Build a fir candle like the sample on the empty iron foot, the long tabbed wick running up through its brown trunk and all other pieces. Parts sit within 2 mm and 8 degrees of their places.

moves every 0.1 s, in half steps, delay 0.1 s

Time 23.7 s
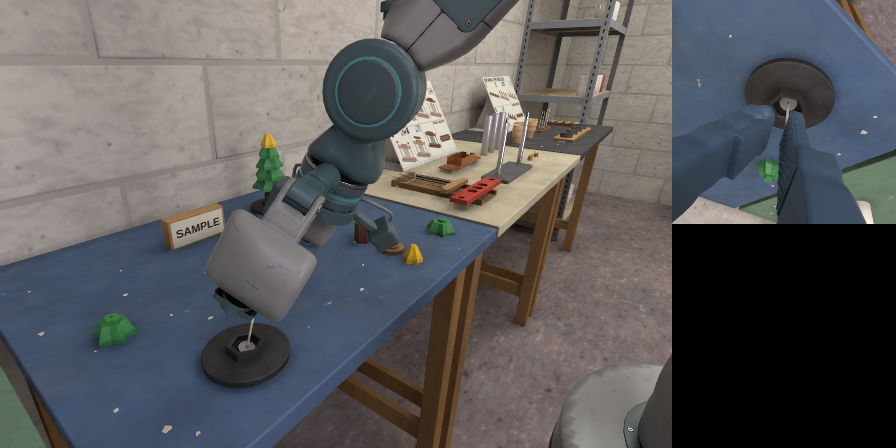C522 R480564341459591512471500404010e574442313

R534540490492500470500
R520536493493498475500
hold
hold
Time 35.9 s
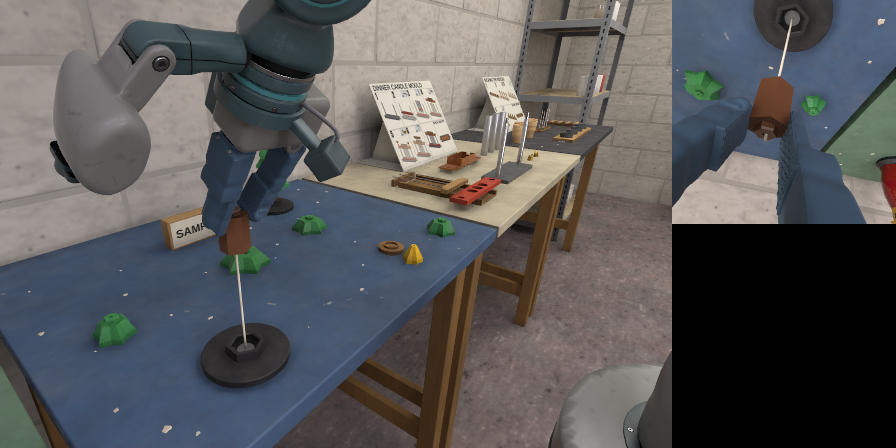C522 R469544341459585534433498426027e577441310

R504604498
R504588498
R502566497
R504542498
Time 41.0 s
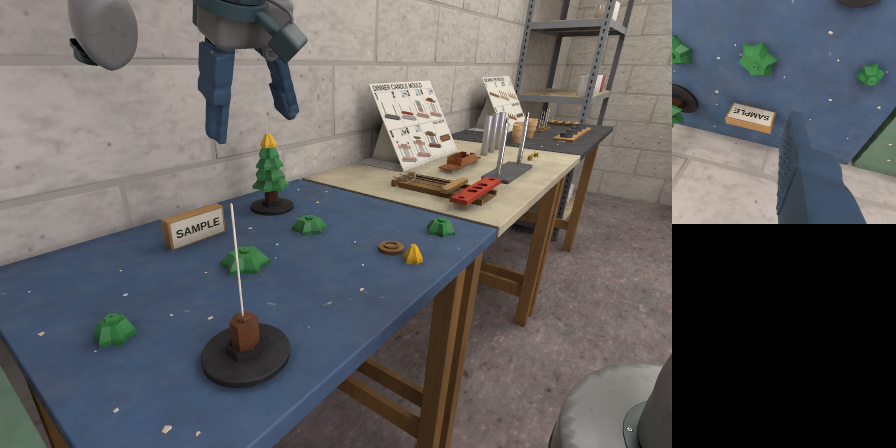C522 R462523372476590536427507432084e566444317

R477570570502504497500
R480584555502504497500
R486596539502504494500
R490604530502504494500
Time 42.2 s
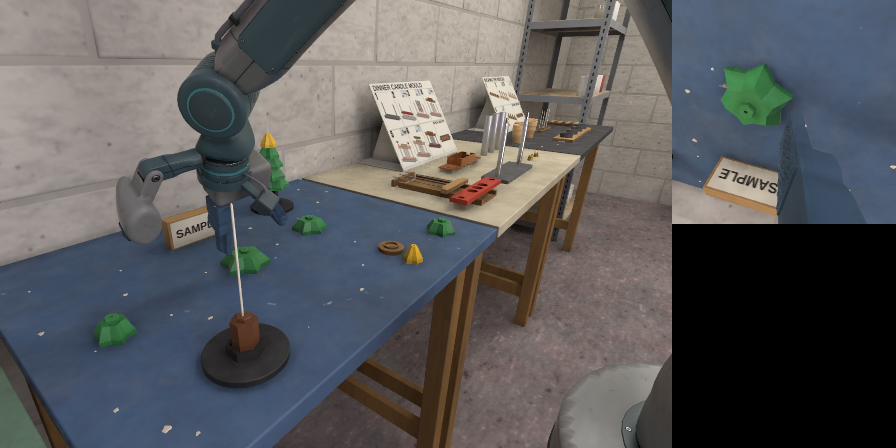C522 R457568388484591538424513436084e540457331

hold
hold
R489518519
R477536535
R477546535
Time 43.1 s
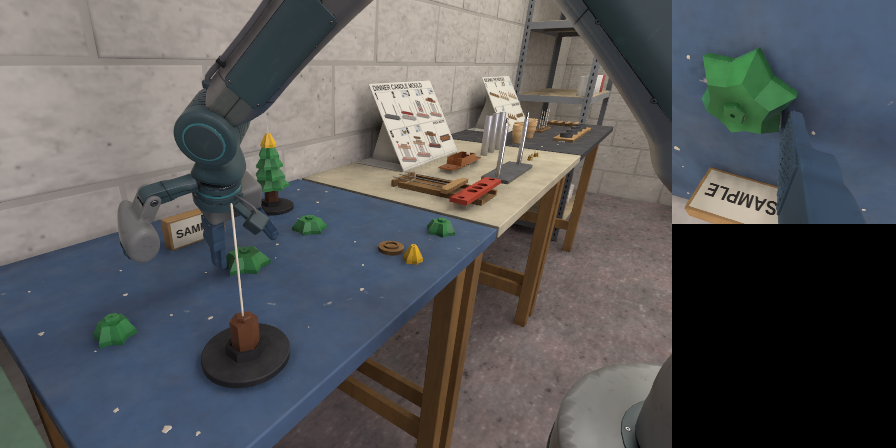C522 R452578395485591538424513436084e532464337

R504504501500500500470
hold
R503498502
hold
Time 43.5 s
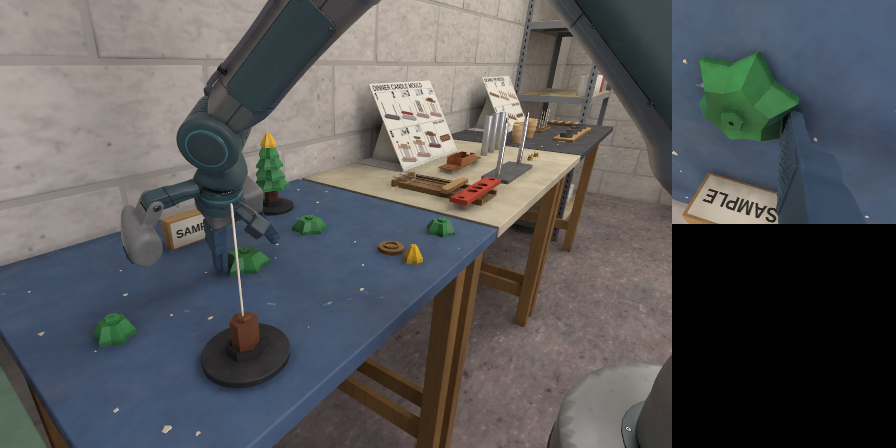C522 R452579396485591538424514436058e532464337

hold
hold
R501498498500500500495
hold
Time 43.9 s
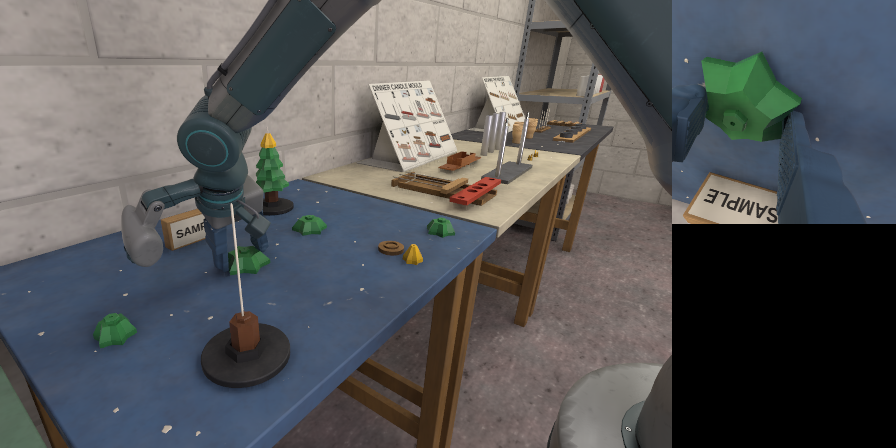C522 R452579396485591538424514436058e531465337

hold
hold
R504480498
R504460495
R504432488500498500500
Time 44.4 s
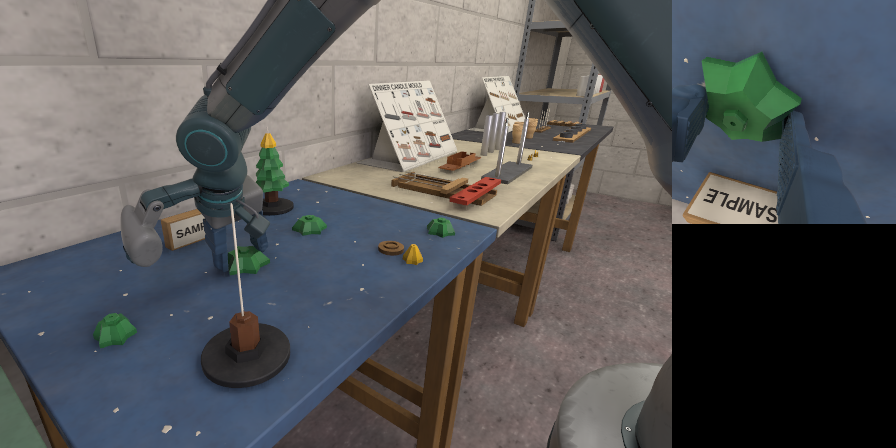C522 R452577395485591538424514436058e533463336

R506414478500496500500
R508404466500494500500
R510404455500494500500
R514408451500494500500
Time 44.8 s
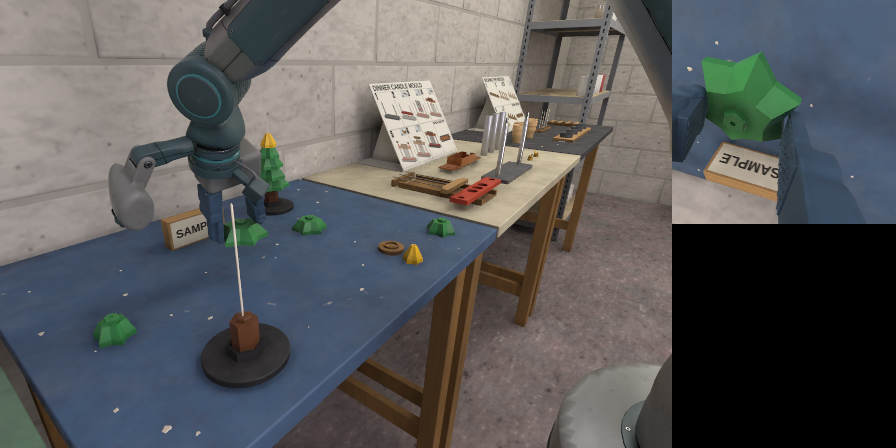C522 R453560390483591537426514434058e542455330

R517410446500492500500
R518414441498492499500
R517418436498492499500
R517428426500492500500
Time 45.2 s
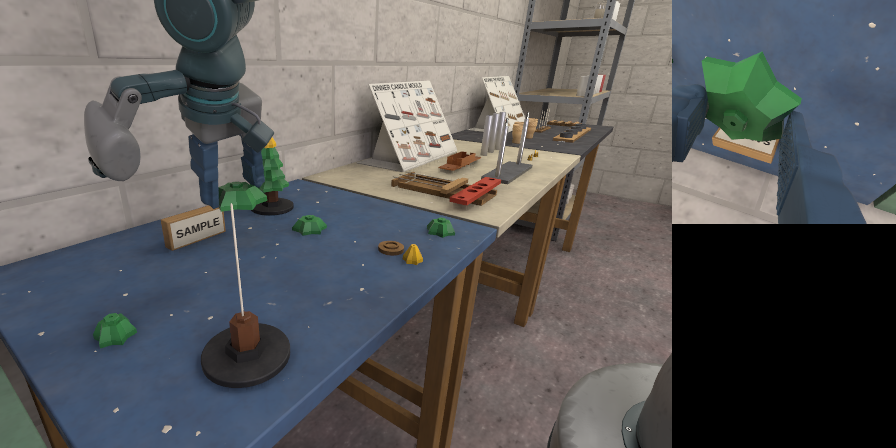C522 R456542378481591536430514430058e553449322

R518440417500494500500
R520452411498494499500
R522462405498492499500
R525472402497492500500
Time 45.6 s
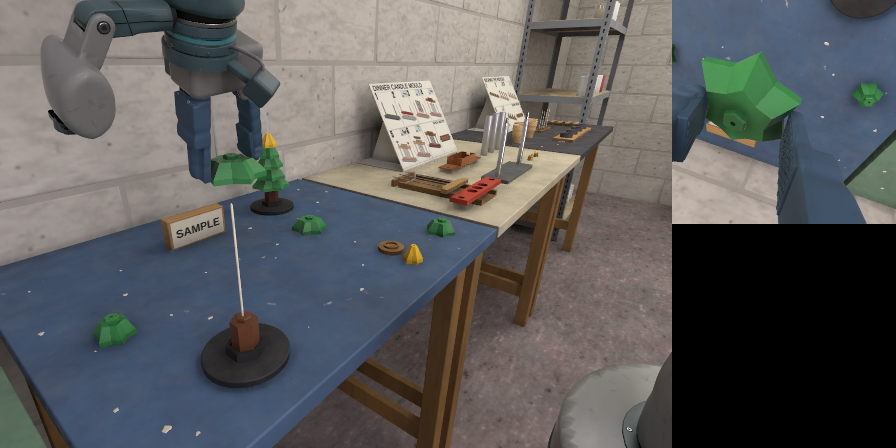C522 R460530360479591536434514426058e563444314

R525484404497492500500
R520494421
R515500439
R511502458
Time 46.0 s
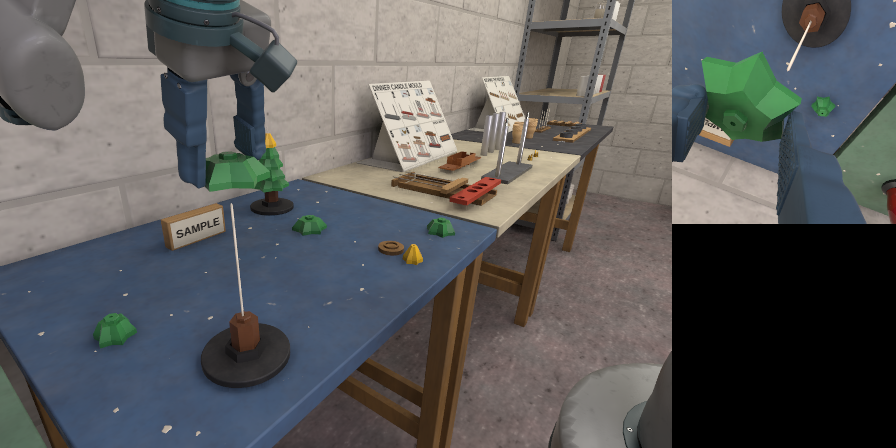C522 R464527342478591534437513423058e570443310

R508502471500498500500
R506500485
hold
hold
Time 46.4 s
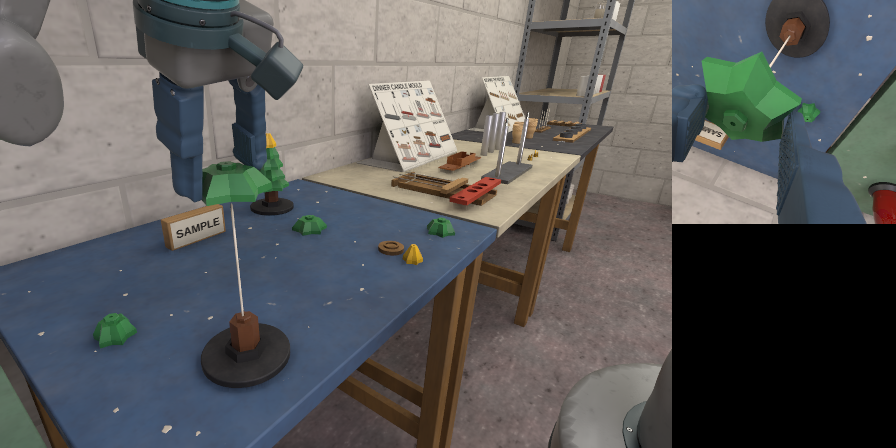C522 R465528337477591534438513423058e571442309

R503496500
R503498500
R504510498
R502524497
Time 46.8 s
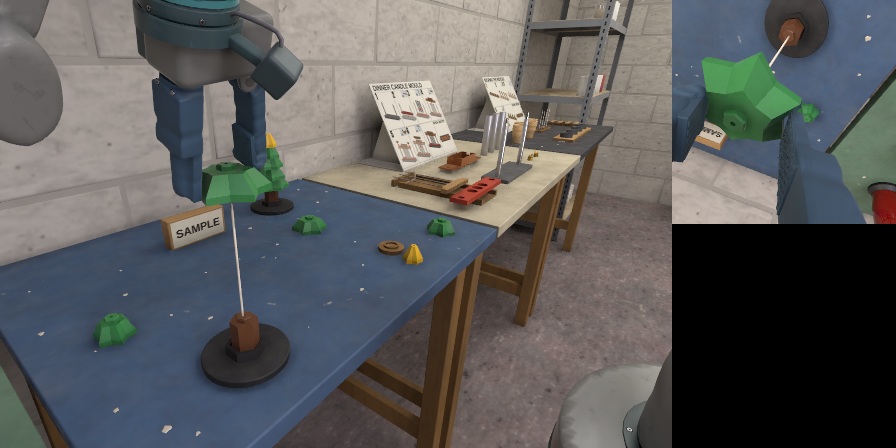C522 R465529337477591534438513423058e571443309

R502538497
R504548498
R504562498
R501572498
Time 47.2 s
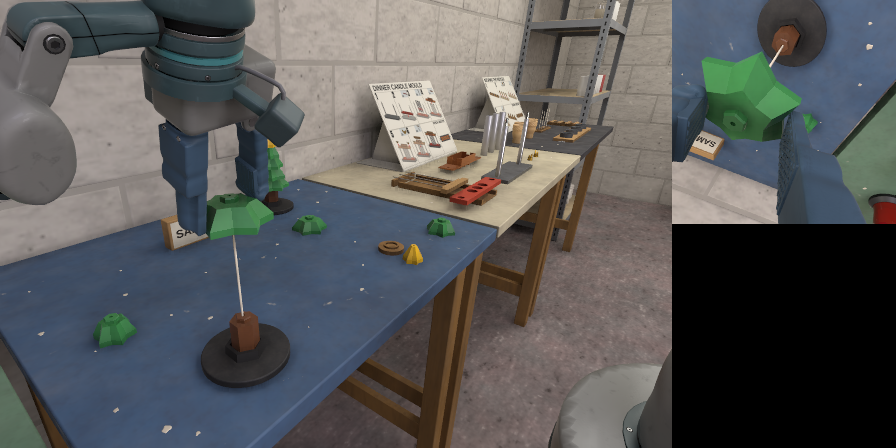C522 R465540336478591534438513423058e567443309

R501584498
R501586498
R504572498
R506550499
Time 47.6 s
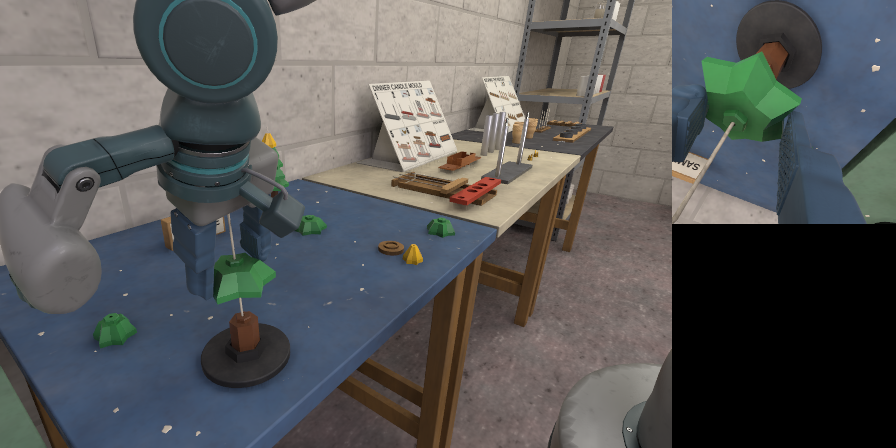C522 R465558336478591534438513423058e559446310

R504530501
R503518500
R503512500
R503506500
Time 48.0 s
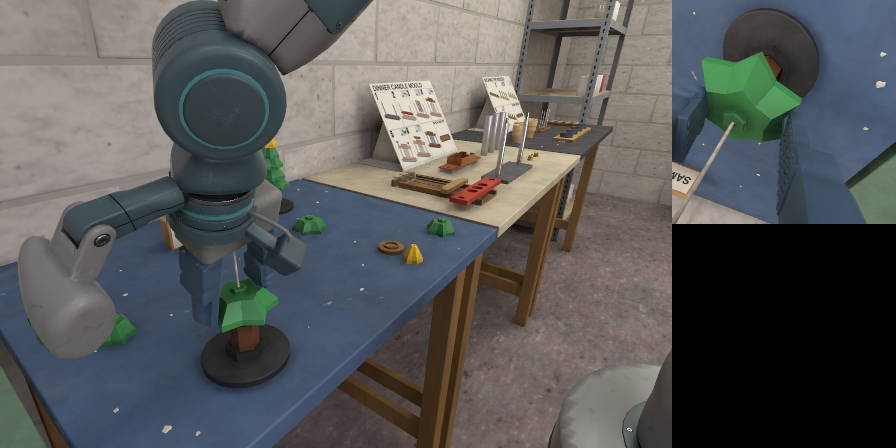C522 R465563336477591534438513423058e556447310

hold
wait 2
R504498501
R506500502
R506502502
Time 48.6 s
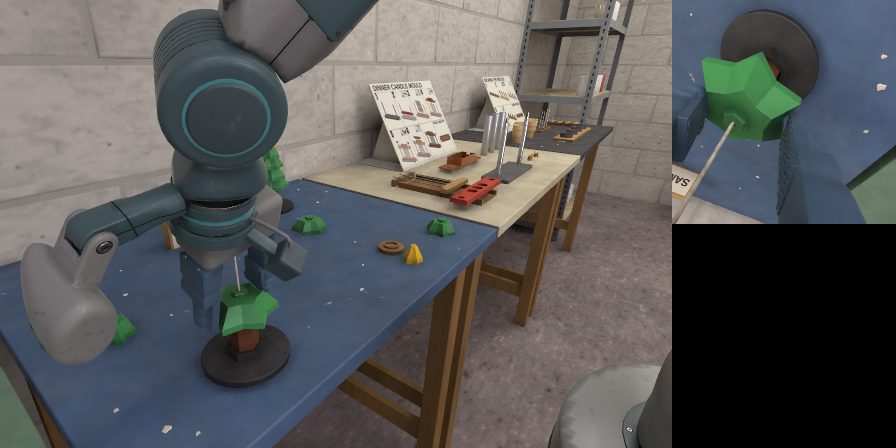C522 R465564337477591534438513423058e556447310

R504504501
R504506501
R503506500
R503504500
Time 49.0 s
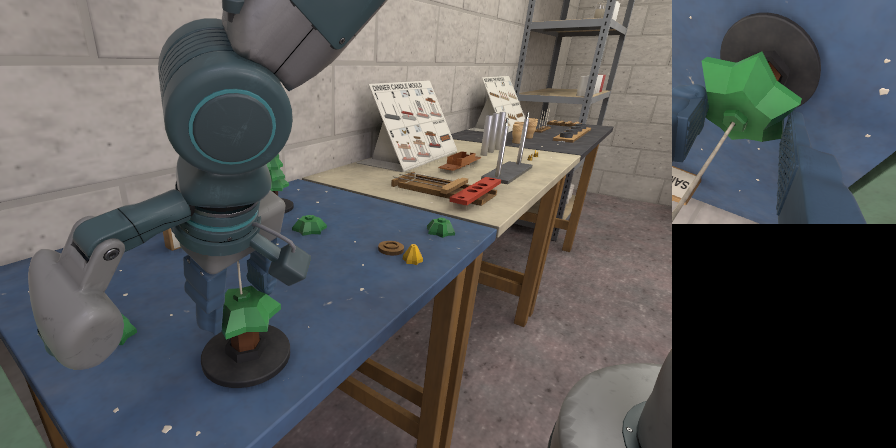C522 R466566337477591534438513423058e555447310

R501504498
hold
R503500500
hold
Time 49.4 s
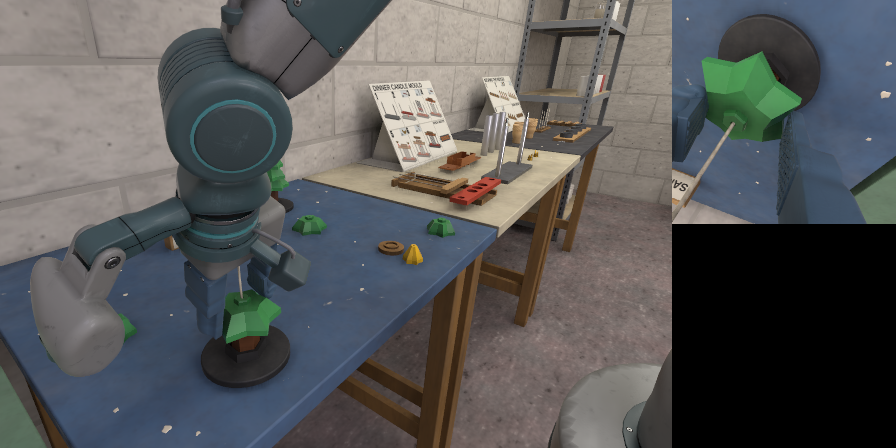C522 R466566337478591534438514423058e554447310

hold
R503500500500500500517
hold
hold
hold
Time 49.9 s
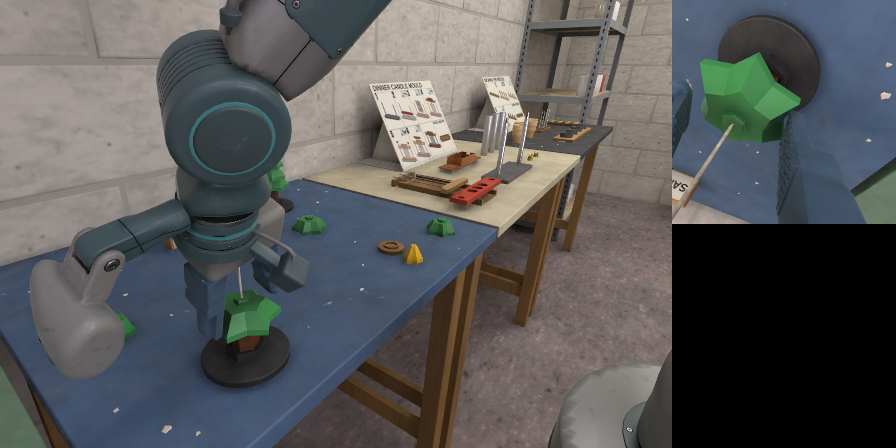C522 R466567337478591534438514423075e554447310

hold
hold
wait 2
R503484492
R507470483
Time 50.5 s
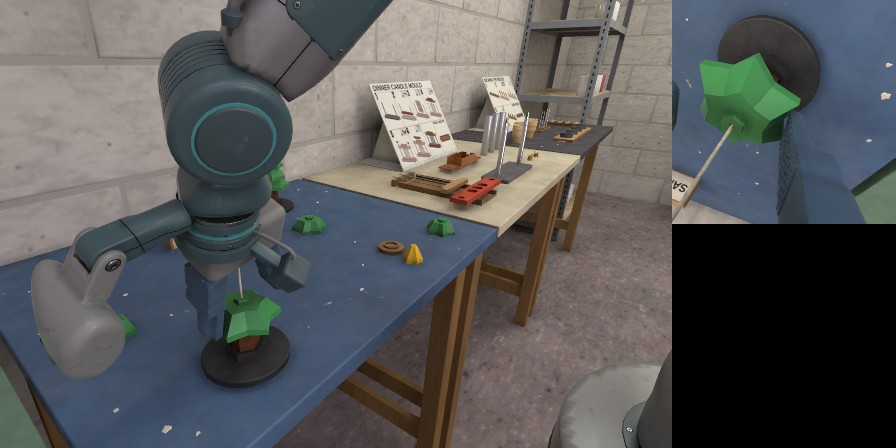C522 R466566336478591534438514423075e555447310

R528462466
R545458451
R547436455
R536410467499502502500
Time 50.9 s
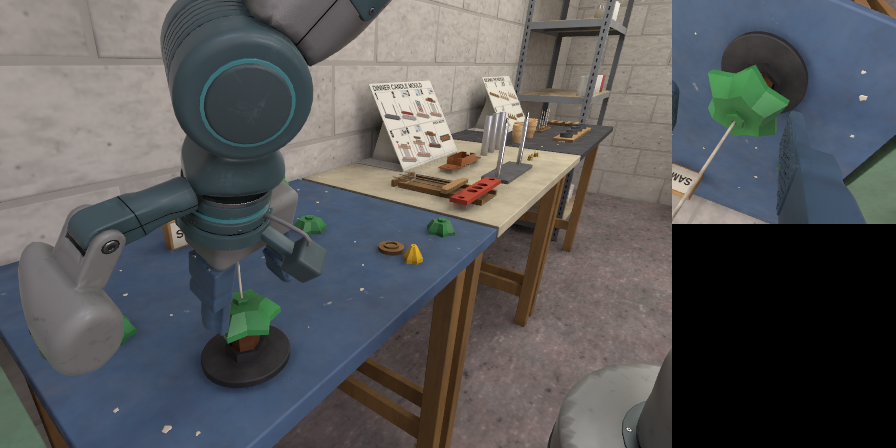C522 R473556328477591534438514423075e566444307

R521394481
R511390495498502499500
R507396525498504499500
R507406555
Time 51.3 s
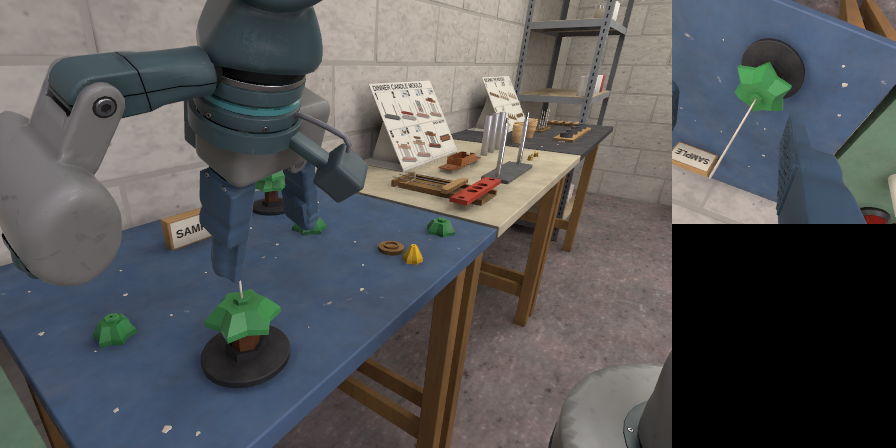C522 R476537326477591534437513424075e579441308

R511426580
R512444595501504498500
R512462603
R510472606500504500500
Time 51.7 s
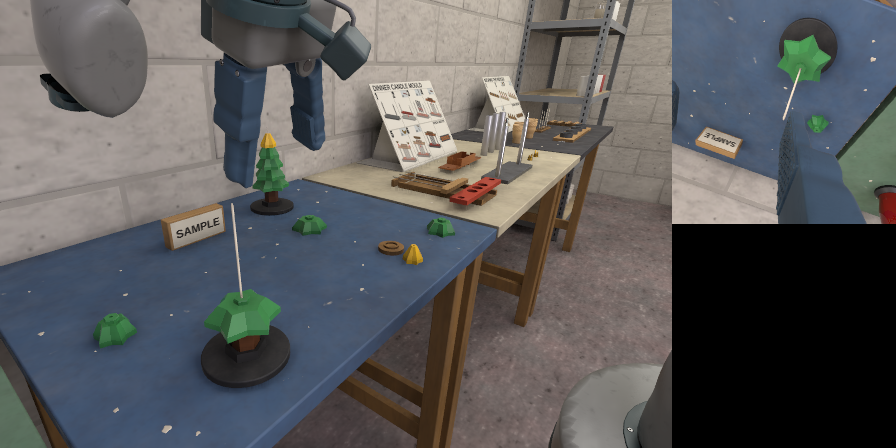C522 R477523344478592534435512425075e583441309

R508480607
R509488610
R512494613503504500500
R514496614
